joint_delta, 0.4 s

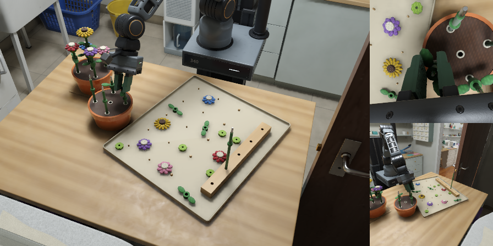R joints 18 27 95 20 32 144, 609 -147 150, 50 2 -86, 5 -100 0, 18. Torso joints 509. Base. Camera 1383 331 898, -66 -23 -71, -34 94 2

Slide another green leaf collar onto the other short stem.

R500504502504494495495 B500500500
